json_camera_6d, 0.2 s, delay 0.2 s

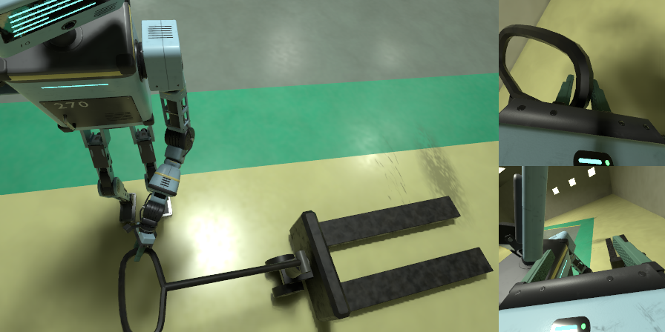R -531 -141 593, 91 -22 34, 33 89 -30, 110. L -455 359 1216, -41 89 20, -51 -41 76, 31. Camera 1906, 13 -49 -86
{"right": {"position": [-0.531, -0.141, 0.593], "rotation": [0.238, -0.391, -0.889, 0.332, 0.893, -0.304], "gripper": 0.110}, "left": {"position": [-0.455, 0.359, 1.216], "rotation": [-0.755, -0.204, -0.623, -0.513, -0.408, 0.755], "gripper": 0.031}}

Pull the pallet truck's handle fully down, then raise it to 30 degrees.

{"right": {"position": [-0.531, -0.142, 0.593], "rotation": [0.238, -0.391, -0.889, 0.333, 0.893, -0.304], "gripper": 0.110}, "left": {"position": [-0.458, 0.362, 1.228], "rotation": [-0.760, -0.204, -0.618, -0.503, -0.417, 0.757], "gripper": 0.000}}
